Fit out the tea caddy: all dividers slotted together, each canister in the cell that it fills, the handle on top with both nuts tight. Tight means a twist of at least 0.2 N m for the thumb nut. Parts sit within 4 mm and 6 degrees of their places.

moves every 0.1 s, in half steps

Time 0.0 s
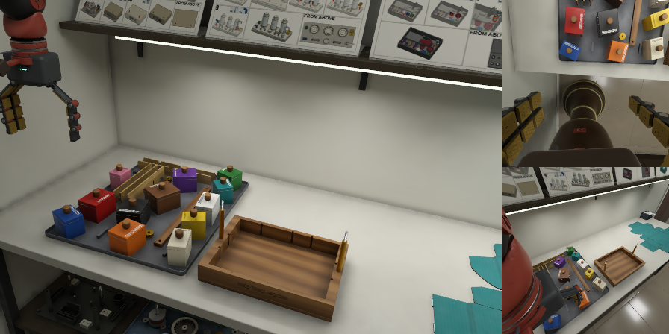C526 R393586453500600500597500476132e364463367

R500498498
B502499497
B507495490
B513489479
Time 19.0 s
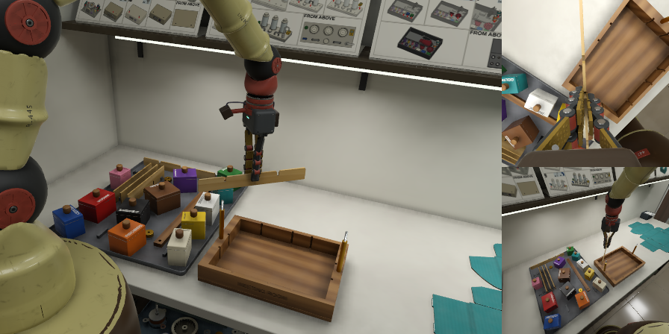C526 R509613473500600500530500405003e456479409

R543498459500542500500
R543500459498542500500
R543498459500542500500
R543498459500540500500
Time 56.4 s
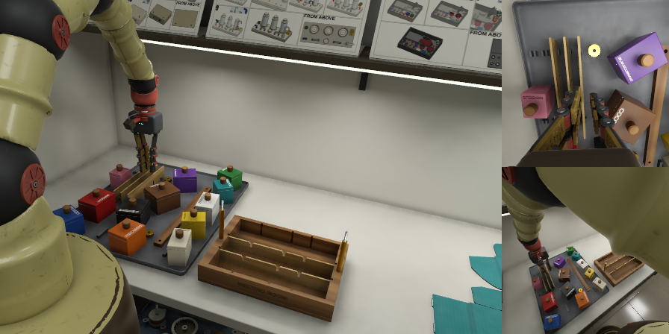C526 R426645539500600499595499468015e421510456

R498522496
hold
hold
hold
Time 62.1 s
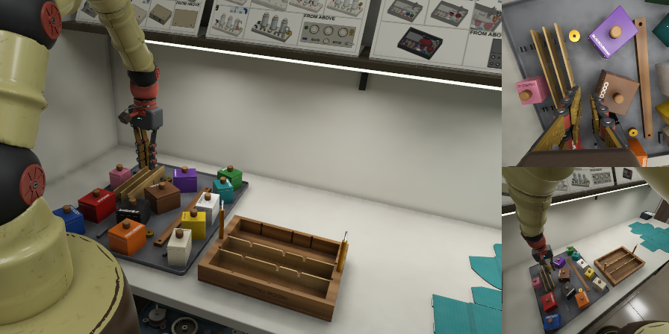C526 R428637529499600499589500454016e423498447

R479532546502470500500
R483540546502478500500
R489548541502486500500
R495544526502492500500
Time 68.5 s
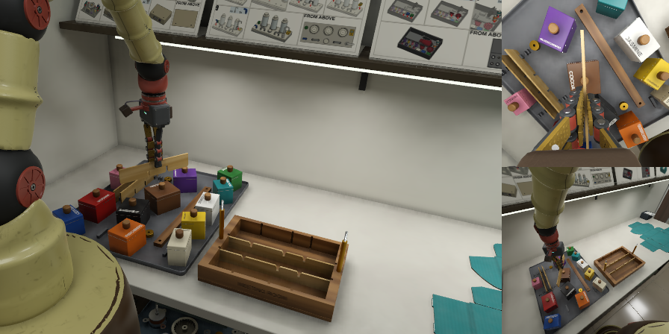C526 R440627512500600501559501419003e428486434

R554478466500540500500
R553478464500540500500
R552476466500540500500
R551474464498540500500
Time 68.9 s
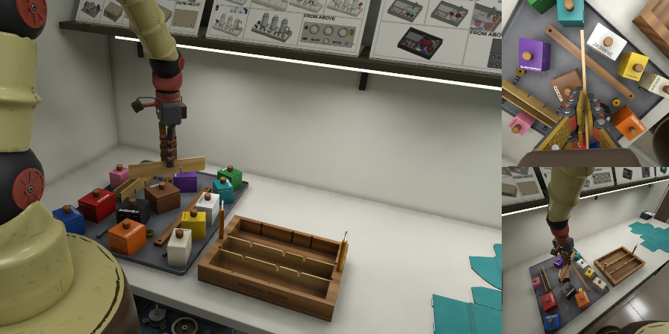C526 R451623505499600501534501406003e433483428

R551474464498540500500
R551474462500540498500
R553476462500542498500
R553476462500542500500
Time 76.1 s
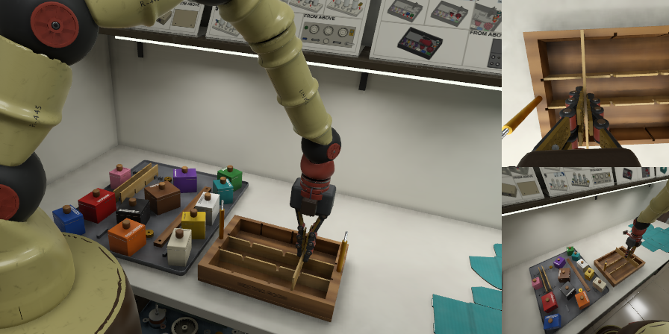C526 R540647442500600500406500535003e483496406

R498504500
R498504498
R496506498
R496506498
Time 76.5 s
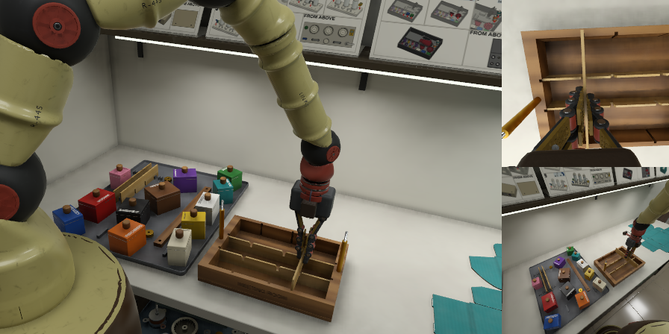C526 R540648442500600500406500535003e484497406

R496508498
R498506498
R498506500
R498506500
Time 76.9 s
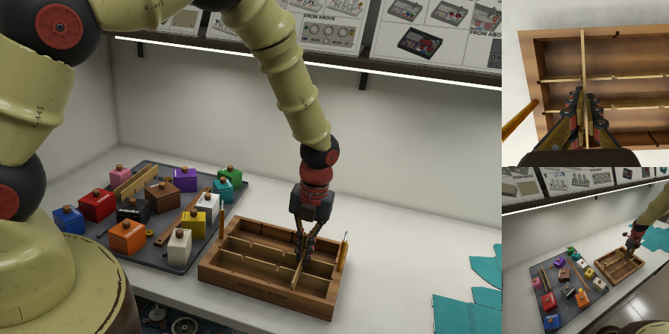C526 R540650442500600500406500535003e485498407

R498508500
R498506500
R498506498
R498504498
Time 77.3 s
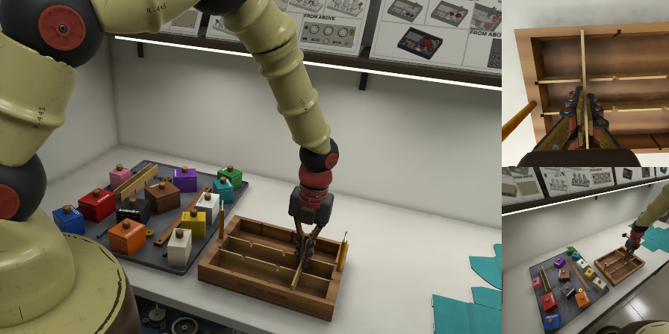C526 R540652442500600500406500535003e485499407

R498506498
R498504500
R498504500
R498502500
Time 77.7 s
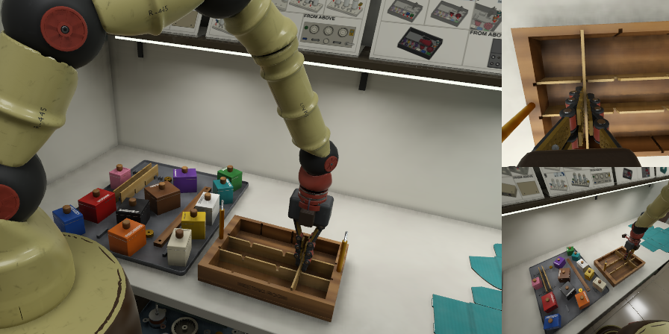C526 R540654442500600500406500535003e486501407

R498502500
R498500500
R498500500
hold
hold
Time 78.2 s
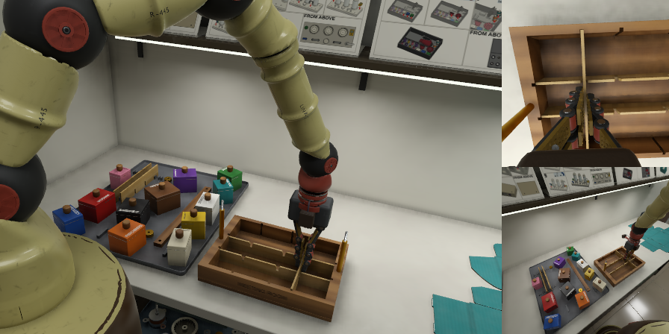C526 R540655442500600500406500535003e486501408

R498498498
R498498498500500500514
R498498498500500500509
hold
hold
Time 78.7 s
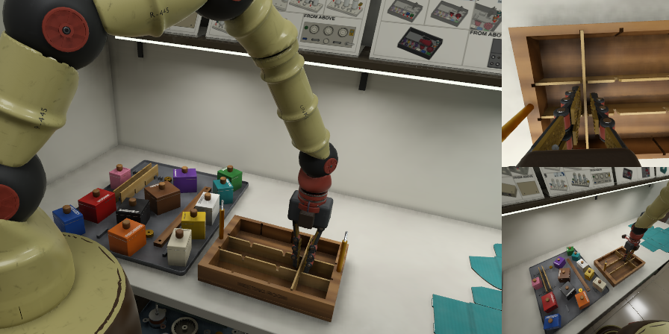C526 R540655442500600500406500535015e486501408

hold
hold
R500472500
R498446502500498500500
R495418509500492500500
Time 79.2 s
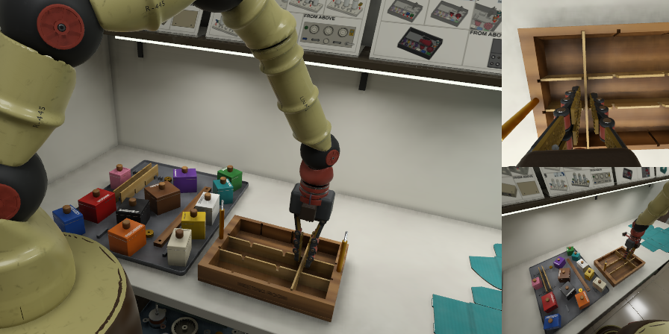C526 R540648443500600500406500534015e485498407

R484414514500486500500
R476434531500474500500
R463468542500464502500
R456490547500458502500
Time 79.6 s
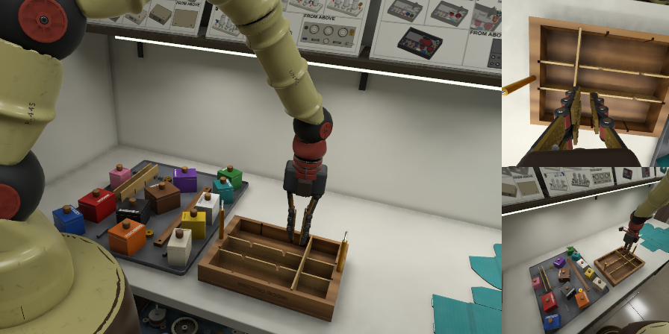C526 R535638449500600500401500515015e478491407

R458494547500458500500
R456490547500458500500
R454490547500458500500
R456490547502458500500
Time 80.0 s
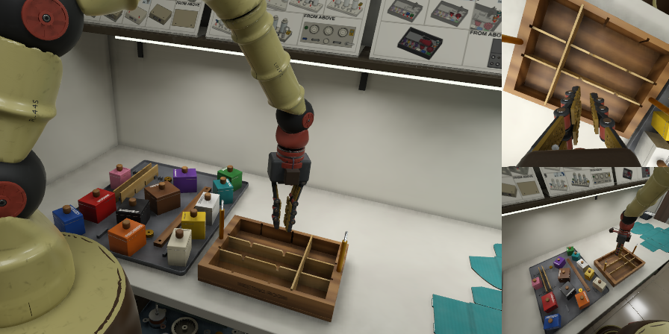C526 R526637459500600500401500486015e473490411

R458492547502458500500
R458492547502458502500
R458494549500458500500
R458494551500460500500
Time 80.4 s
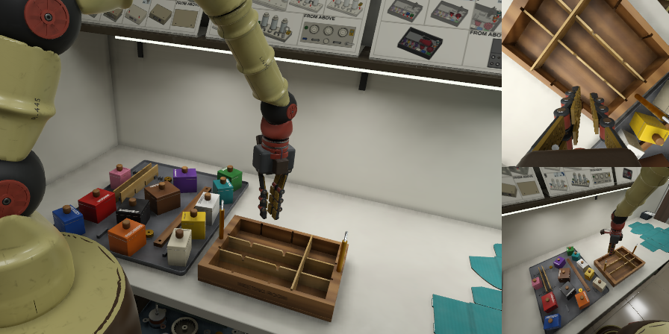C526 R518636469500600500410500457015e468490416

R458494551502460500500
R456494547502458502500
R455496541502458502500
R452496535500458500500
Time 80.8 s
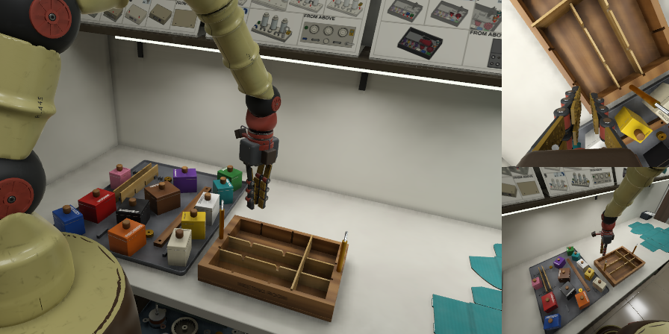C526 R509636479500600500425500433015e464490421

R448496530502458500500
R444496528502458500500
R444498528502458500500
R442498528500458500500
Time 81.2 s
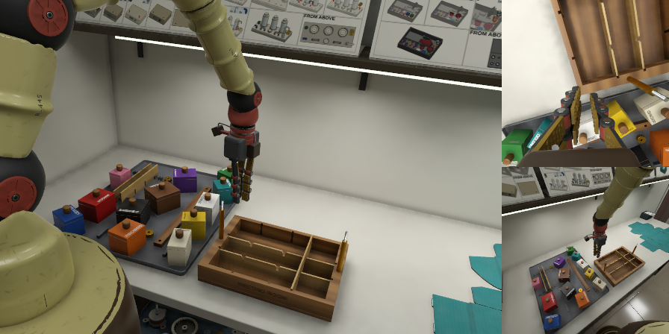C526 R498636486500600501448501415015e458490424

R442498530500458502500
R442498530500458502500
R442498530502460500500
R440498527502460500500
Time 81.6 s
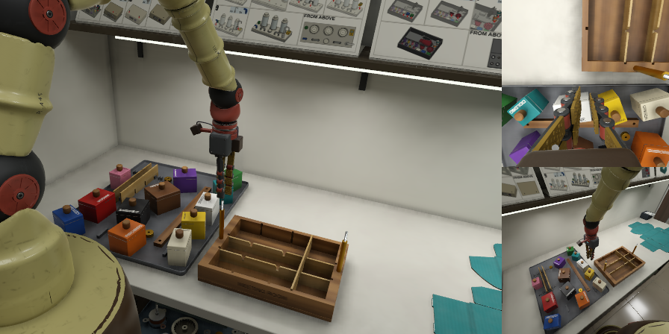C526 R487636492500600500474500403015e453490428

R442496528502458500500
R444496528500458500500
R444496528500458500500
R442496530500458502500
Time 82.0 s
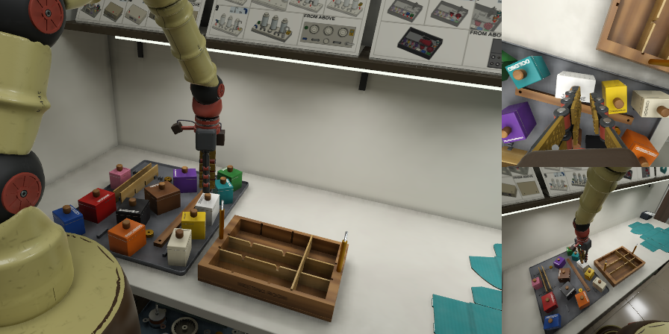C526 R475636498501600500504500400015e447490431

R442496530502458502500
R442498530502458502500
R442498528500458500500
R442498530500458500500
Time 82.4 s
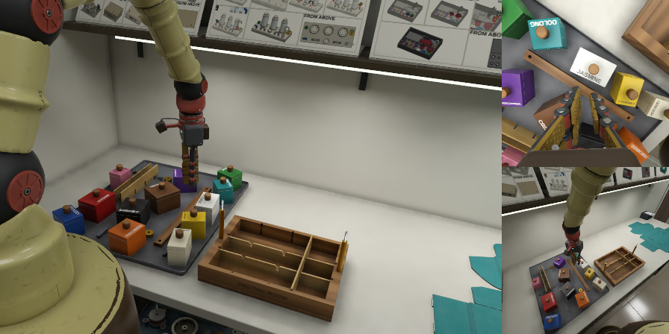C526 R463636505500600500533500406015e441491434

R444496530502458500500
R444496530502460502500
R444496530500460502500
R442496530500458500500
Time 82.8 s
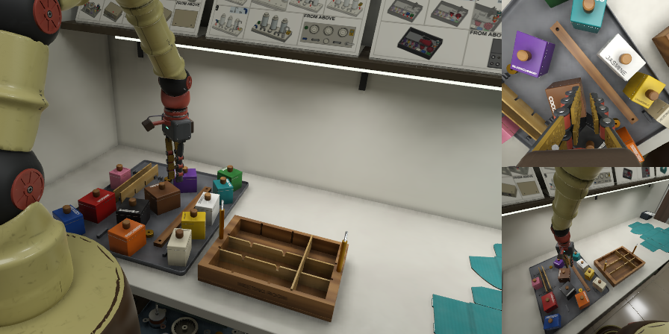C526 R452636512500600500558500419015e436492438

R440496527502458500500
R440496527502458500500
R440498531502458500500
R435506543500460500500
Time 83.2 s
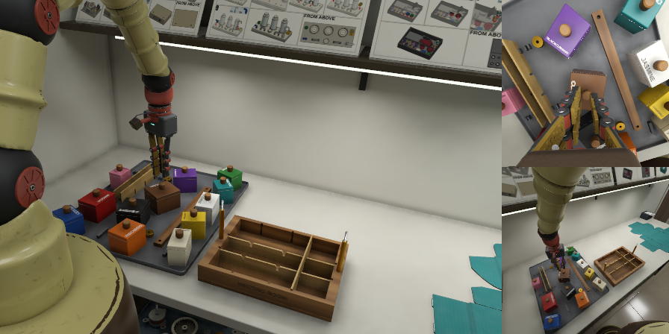C526 R440636518500600501579500439015e429494441

R426512552500462502500
R420518563500466502500
R420522565502470500500
R424528564502472500500
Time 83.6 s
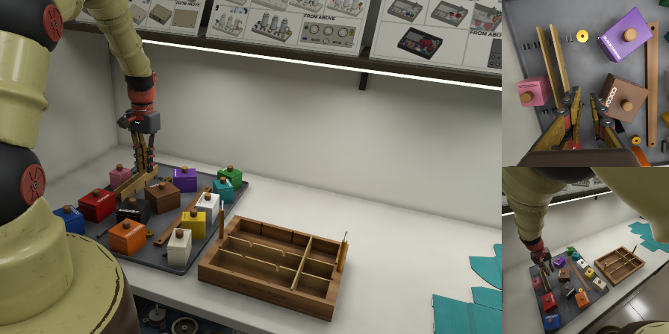C526 R424641531500600500591500459015e422502450

R433534555502474500500
R460538534502484502500
R486536513
R502522498
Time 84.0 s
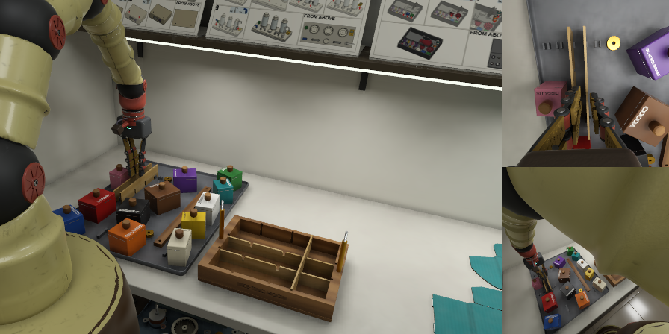C526 R417649538500600499595500468015e417511456

hold
R501496494502500500500
hold
hold
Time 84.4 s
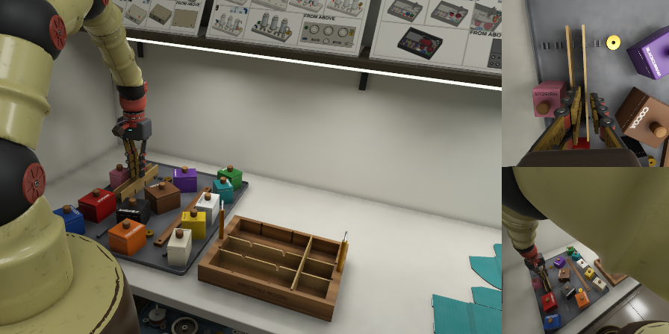C526 R417649537499600500595501468015e417511456

hold
hold
R502496496
hold
hold
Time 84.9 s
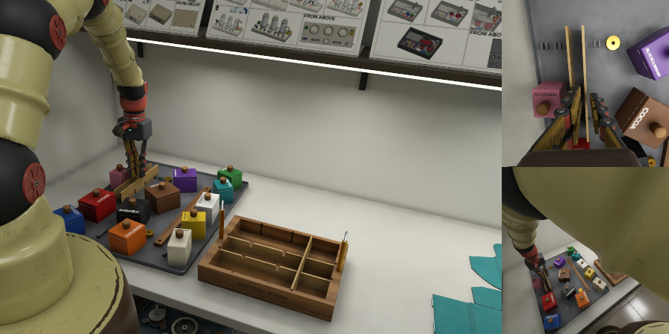C526 R418650538499600500595501468015e418511456

hold
R500502498
R500508498
R502514498
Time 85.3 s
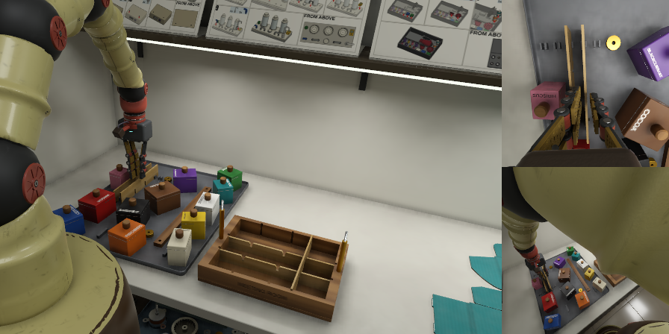C526 R418651538499600500595501468015e418512457

R500516498
R500518496
R498520496
R500516496
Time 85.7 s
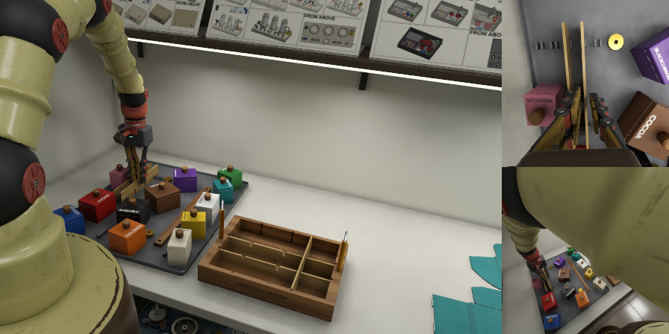C526 R418656538499600500595501468015e418515458

R500510498
hold
hold
hold
hold
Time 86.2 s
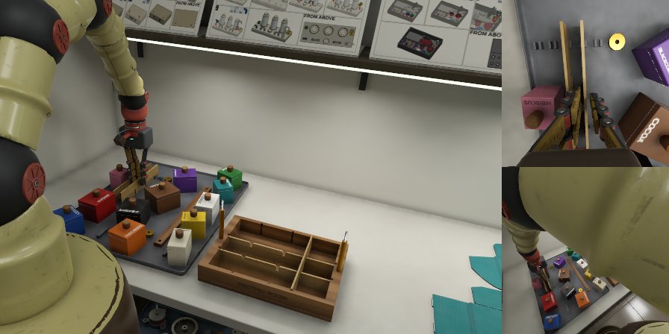C526 R418657538499600500595501468015e418516459

hold
R498496496
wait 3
R500496496500500500485
hold
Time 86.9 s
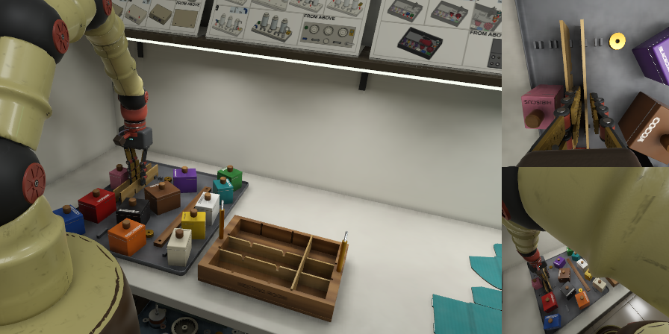C526 R418657538499600500595501468015e418516459

hold
hold
hold
hold
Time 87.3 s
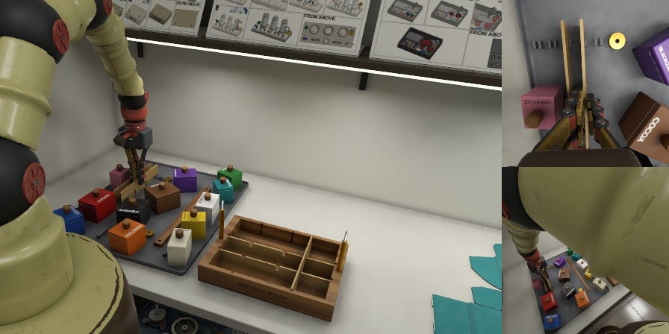C526 R418657538499600500595501468003e418516459

hold
R500494498
hold
hold
hold
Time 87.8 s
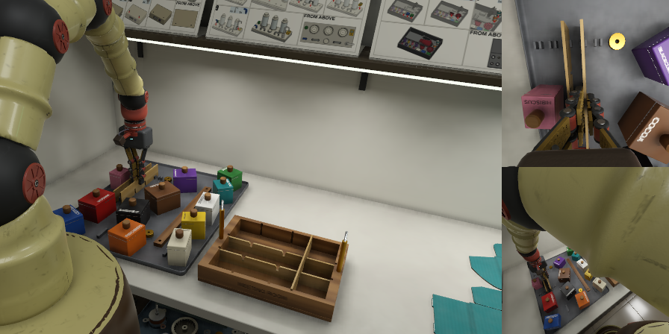C526 R418657538499600500595501468003e418516459

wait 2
R500492496
R500490496
R500488498
R500490498
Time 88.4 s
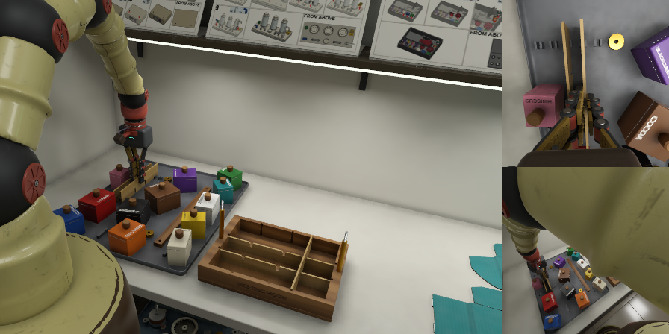C526 R418656538499600500595501468003e418515458

R500490498
R500488496
R500484496
R500484496
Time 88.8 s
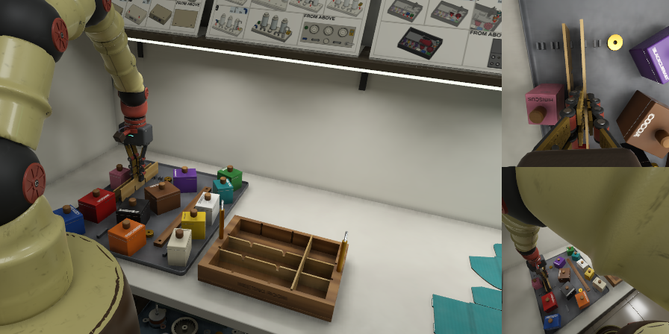C526 R418654538499600500595501468003e418514458

R500486498
R500486498
R500486498
hold
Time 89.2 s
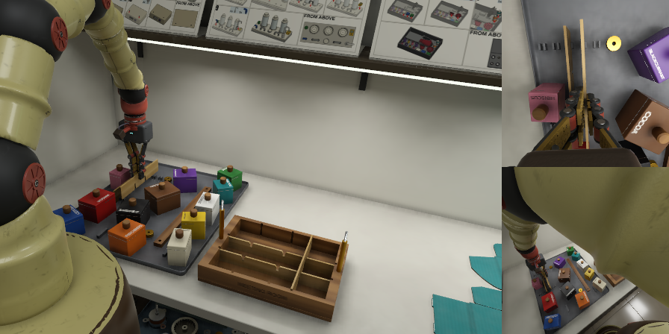C526 R418652538499600500595501468003e418513457

hold
hold
R500468498
R501442494
R501418472
